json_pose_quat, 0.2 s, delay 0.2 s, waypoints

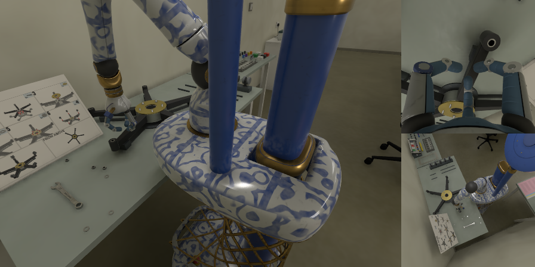R 410 92 874, 0 -1 -100, 99 11 0, 24, tips 0 -20 132, 17 10 132, -17 10 132. Base. Camera -230 452 1296, 49 -66 -56, -82 -58 -3
{"arm": {"position": [0.410, 0.092, 0.874], "rotation": [0.004, 0.669, 0.743, -0.002], "gripper": 0.024, "thumb": [0.000, -0.020, 0.132], "index": [0.017, 0.010, 0.132], "middle": [-0.017, 0.010, 0.132]}, "base": [0.000, 0.000, 0.000]}

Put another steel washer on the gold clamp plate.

{"arm": {"position": [0.371, 0.186, 0.863], "rotation": [0.002, 0.691, 0.723, 0.001], "gripper": 0.023}, "base": [0.000, -0.001, 0.000]}
